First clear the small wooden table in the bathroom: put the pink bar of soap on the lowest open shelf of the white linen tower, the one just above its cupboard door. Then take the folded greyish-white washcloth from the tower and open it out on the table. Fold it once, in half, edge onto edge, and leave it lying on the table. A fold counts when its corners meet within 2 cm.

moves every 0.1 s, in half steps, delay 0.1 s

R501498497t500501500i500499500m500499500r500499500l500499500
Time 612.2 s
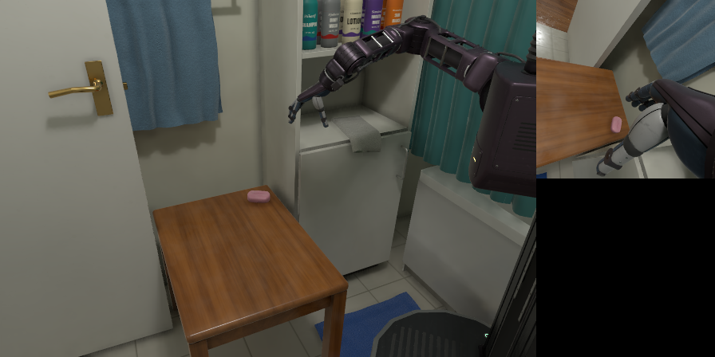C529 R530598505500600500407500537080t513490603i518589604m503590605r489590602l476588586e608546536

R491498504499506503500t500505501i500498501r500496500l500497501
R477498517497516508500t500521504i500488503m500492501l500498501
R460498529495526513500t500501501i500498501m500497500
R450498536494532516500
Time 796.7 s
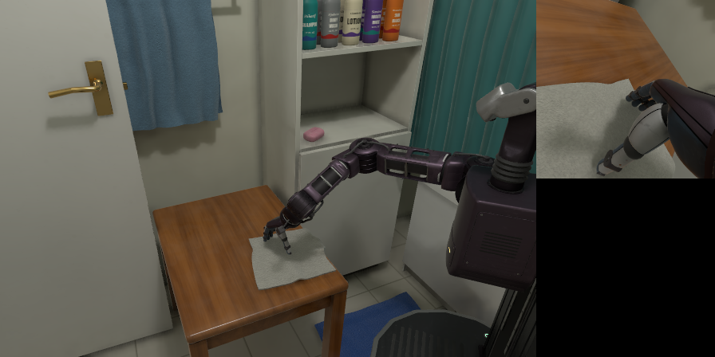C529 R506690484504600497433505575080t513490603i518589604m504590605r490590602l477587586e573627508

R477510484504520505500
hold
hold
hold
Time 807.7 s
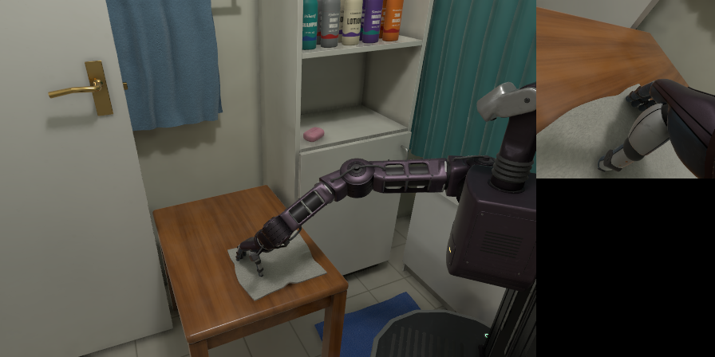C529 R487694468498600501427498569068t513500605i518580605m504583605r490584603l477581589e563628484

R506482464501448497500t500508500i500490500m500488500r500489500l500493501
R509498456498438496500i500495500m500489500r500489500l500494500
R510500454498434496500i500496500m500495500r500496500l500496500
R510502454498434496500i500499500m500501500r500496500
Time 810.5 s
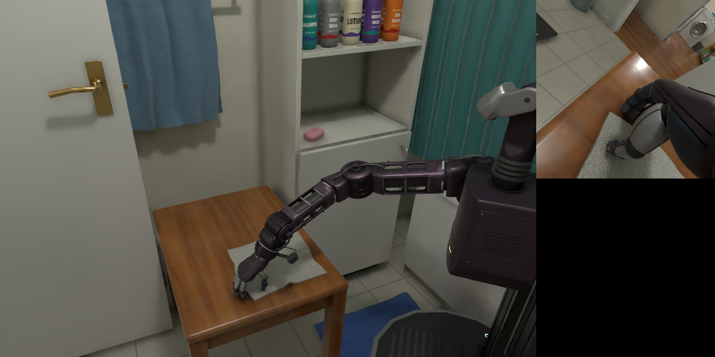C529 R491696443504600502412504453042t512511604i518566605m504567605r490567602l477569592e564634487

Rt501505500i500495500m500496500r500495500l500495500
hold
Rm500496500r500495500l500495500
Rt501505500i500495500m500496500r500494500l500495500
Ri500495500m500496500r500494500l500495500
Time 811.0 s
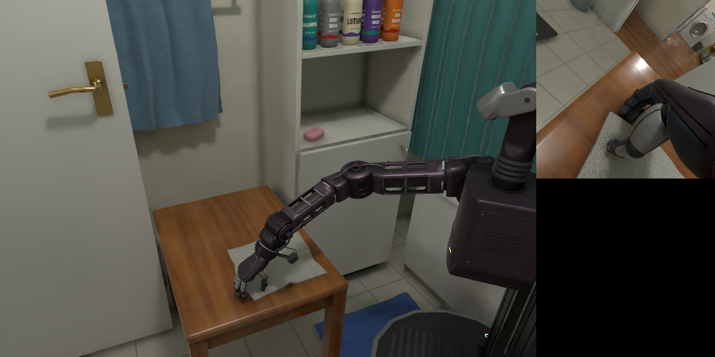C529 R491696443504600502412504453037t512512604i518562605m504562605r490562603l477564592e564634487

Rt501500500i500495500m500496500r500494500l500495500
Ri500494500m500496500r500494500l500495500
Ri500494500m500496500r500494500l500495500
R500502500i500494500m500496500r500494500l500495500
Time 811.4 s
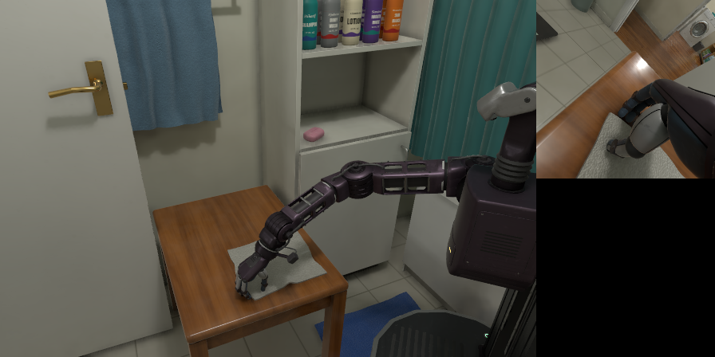C529 R491696443504600502412504453032t512512604i518556606m504558605r490555603l477558592e564634487

Ri500494500m500496500r500494499l500495500
R500504500i500494500m500496500r500494499l500495500
Ri500494500m500496500r500494500l500495500
Ri500493499m500496500r500495500l500495500
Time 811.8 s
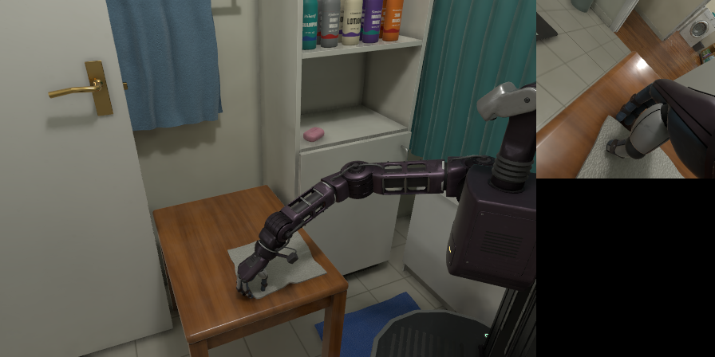C529 R491696443504600502412504453027t512511604i518550606m504553605r490548602l477551592e564634487

Ri500492499m500496500r500495500l500495500
Ri500493498m500496500r500494500l500495500
Ri499493498m500495500l500495500
Ri499494498m500495500l500495500
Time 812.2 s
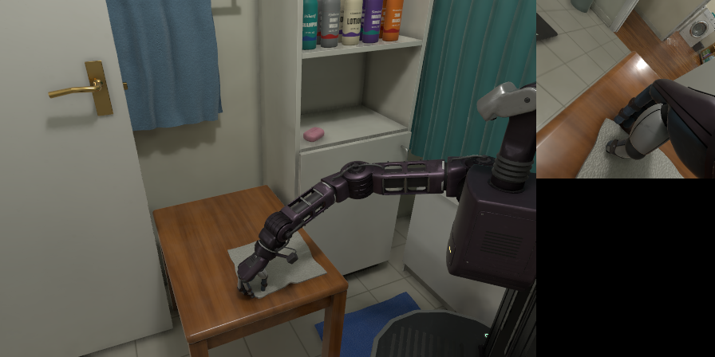C529 R491696443504600502412504453022t512511604i518544606m504548605r490541603l477545592e564634487

Rm500495500
Rm500495500
Rm500495500
Rt501510500i500498500m500500499
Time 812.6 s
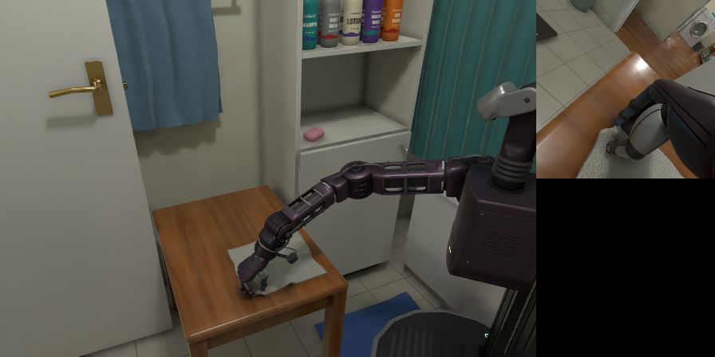C529 R491696442504600502412504453018t512511604i518542605m504541606r490539603l476540592e564634487

Rt501516499i499496499m500499499
Rt501520497i499493497m500497498
R500504500t502521496i499491496m500495498
hold
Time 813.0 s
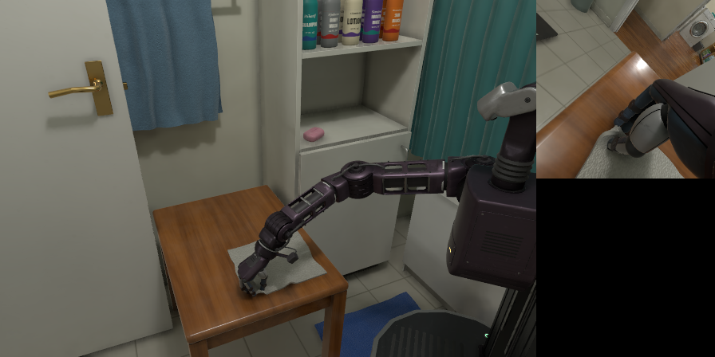C529 R491696443504600502412504453012t512516605i518541605m504540605r490538603l476540592e564634487

Rm500497499
Rt502511498i499495498
R502504499
Rt502512498i499494498m501496499
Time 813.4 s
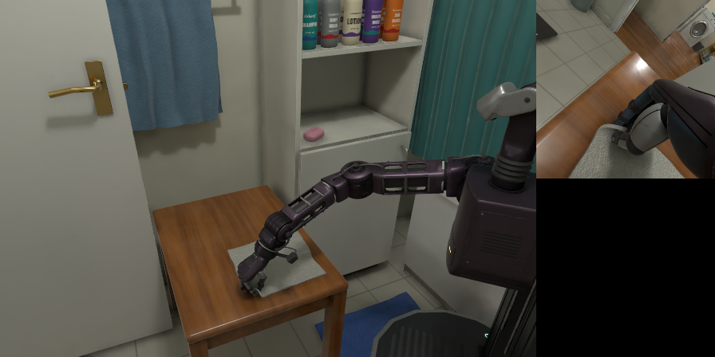C529 R491696443504600502412504453003t511523604i518537604m503540605r490538603l476540592e564634487

R502496499t502513497m501495498
R510474502497500503500
R519448507497500508500
R530432513495502509500
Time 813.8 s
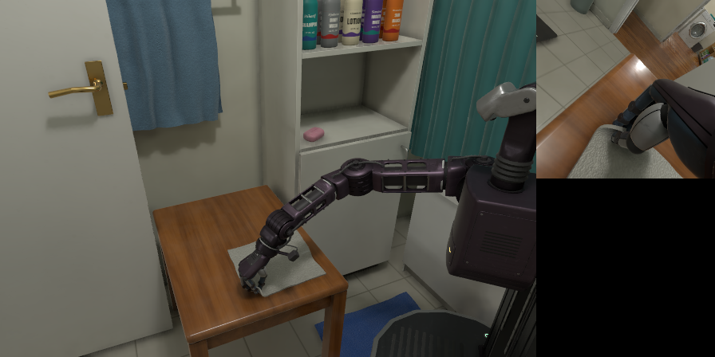C529 R492693443503600501412503453002t511523604i518537604m503539605r490538603l476540592e565633489

R542430516497502508500
R554438522498502505500
R562448525497502503500
R568460529497504503500
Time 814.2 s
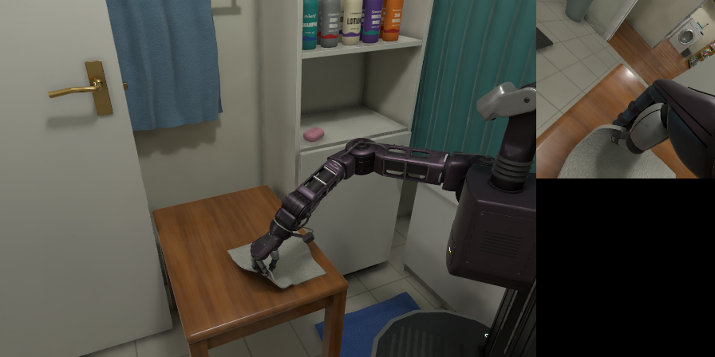C529 R500680447497600499411497454002t511523604i519537604m503539606r490538603l476540592e569623502

R573472531497504503500
R576484532497504503500
R578494533497504503500
R578506531498504505500
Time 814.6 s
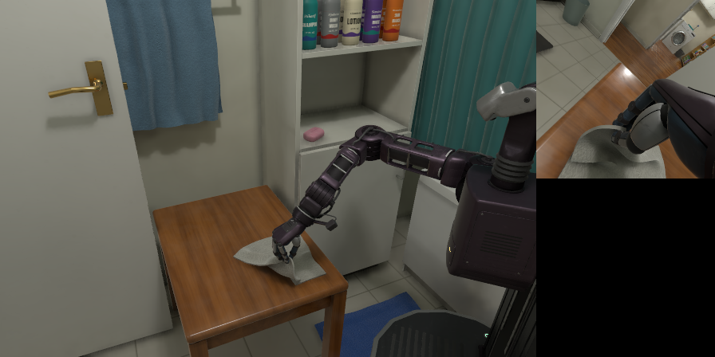C529 R515675453494600497410493457002t511523604i519537604m503540606r490538603l476540592e578618515

R578516531498504505500
R573526531497504503500
R568536529497504503500
R559550524499502503500
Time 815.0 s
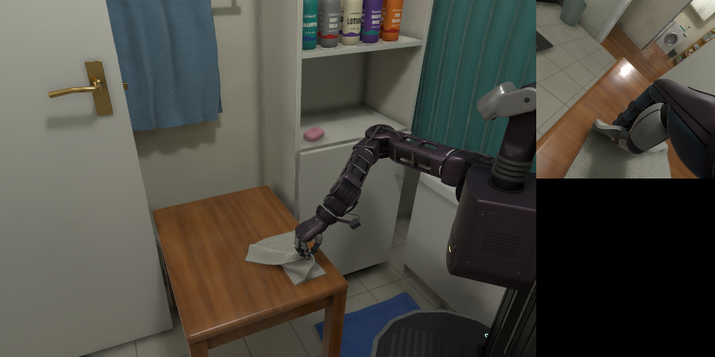C529 R529679459490599495409489460002t511523604i519537604m503540606r490538603l476540592e588622526

R550560519499502503500
R537558514
R526550510
R515530504
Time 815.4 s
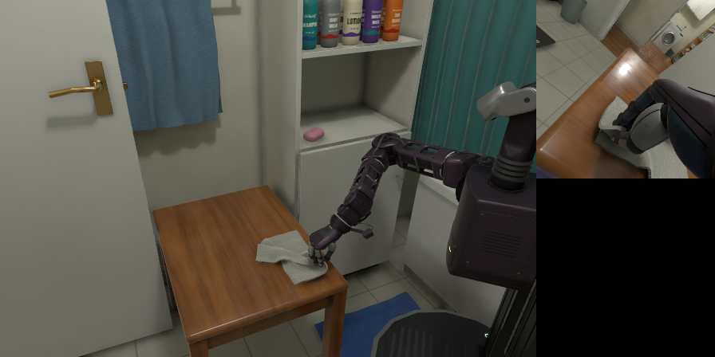C529 R539691463488599495409487461002t511523604i519537604m503540606r490538603l476540592e598633532

R507512501
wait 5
R499500498
hold
R499500498
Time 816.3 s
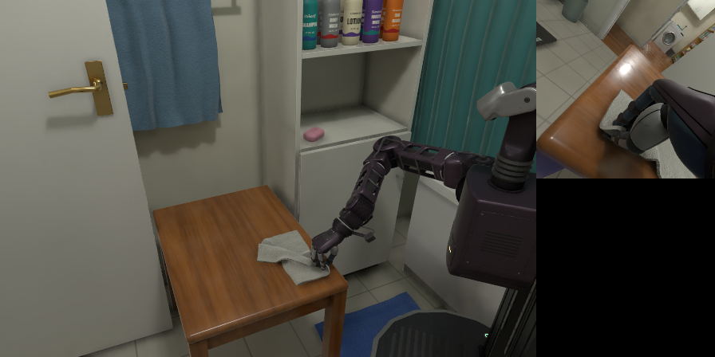C529 R540693464488599495409487461002t511523604i519537604m503540606r490538602l476540592e598635532

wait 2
R495496498498504505500
R489492496497506508500
R488494497497506508500
R487496495499506507500
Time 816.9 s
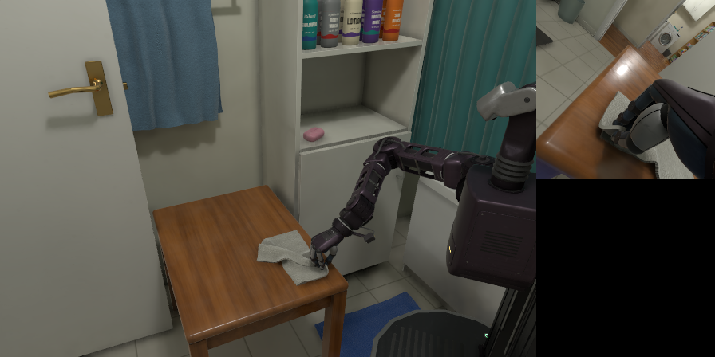C529 R538692463485599494409484463002t511523604i519537604m503540606r490538602l476540592e599636532

R485502496499508507500
R485504496498508505500
R490504498
R497502497499502503500
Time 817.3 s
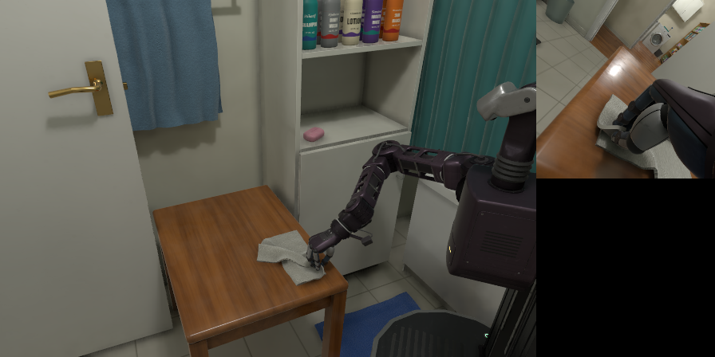C529 R535692463481598493408480467002t511523604i519537604m503540606r490538602l476540592e598638531

hold
hold
hold
R492472497503498497500
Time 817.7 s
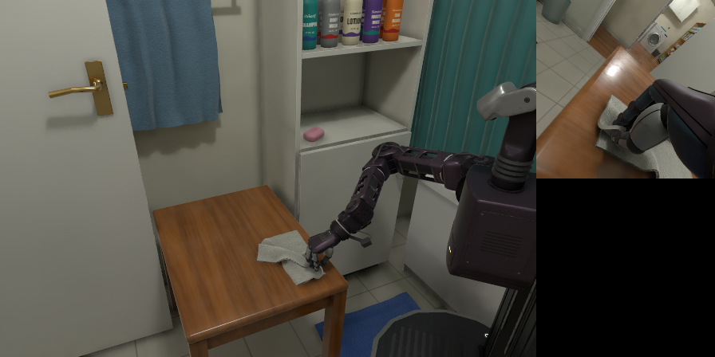C529 R535692462480598493408478468002t511523604i519537604m503540606r490538602l476540592e598639531

R483446492503496492500
R474432486505496491500
R466436483504496489500
R454444477504498489500e454438470
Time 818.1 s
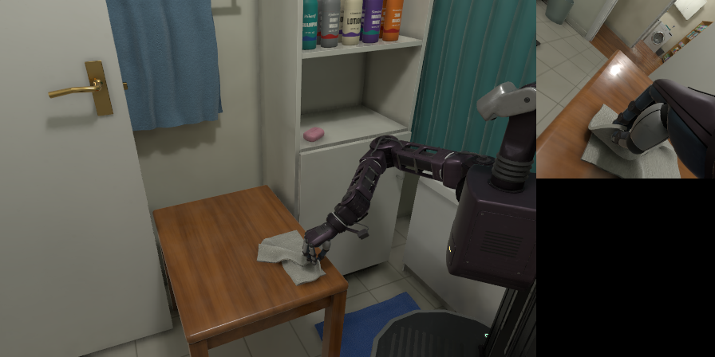C529 R532684461484598494407483466002t511523604i519537604m503540606r490538602l476540592e594632530

R444454473504498489500e448444462
R438462469505498491500
R436468470505498491500
R436482470505498491500
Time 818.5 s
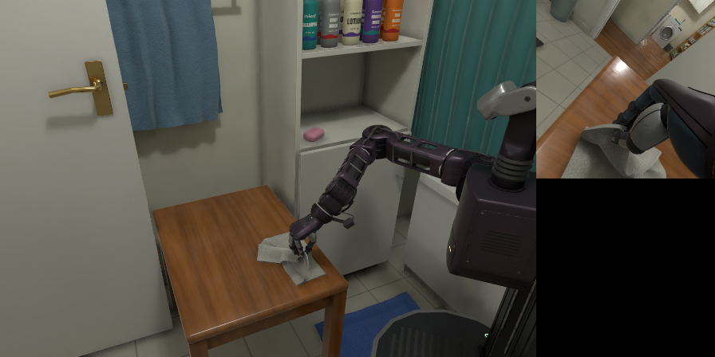C529 R522675457491600497407490464002t511523604i519537604m503540606r490538602l476540592e584621522

R439500471504498489500
R443516471503498492500
R449522475502498495500
R463530482503498497500
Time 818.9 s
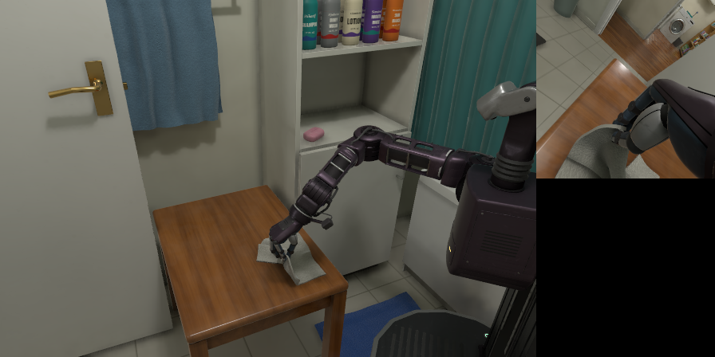C529 R510674451498600499407498463002t511523604i518537603m503540606r490538602l476540592e575618511

R475534487
R488524492
R497512497
hold
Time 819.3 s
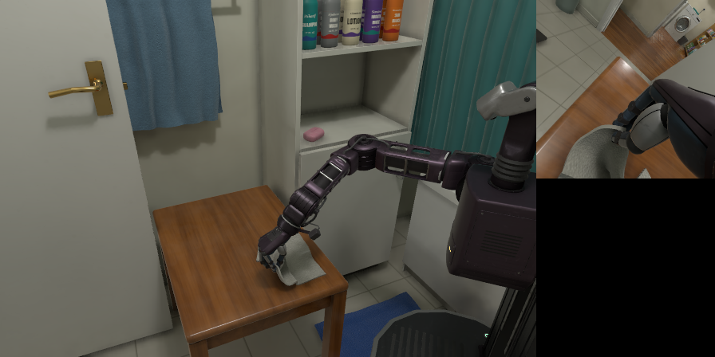C529 R504680448500600500408500462002t511523604i518536603m503539606r490538602l476540592e571622505

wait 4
R502498499
hold
hold
hold
R485504491
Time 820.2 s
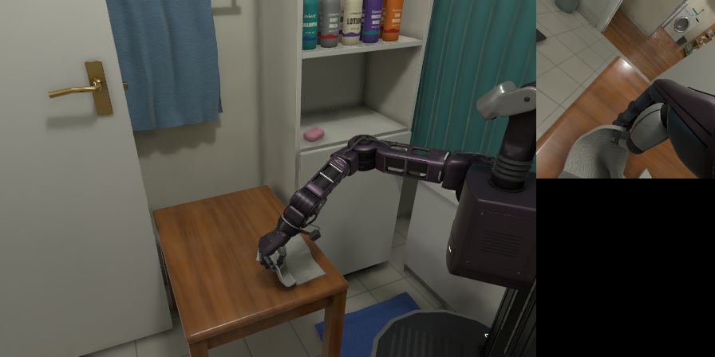C529 R504680449500600500408500462002t511523604i518536603m503539606r490538602l476540592e571622506

R468512484
R460516479
R462516480
R468512482
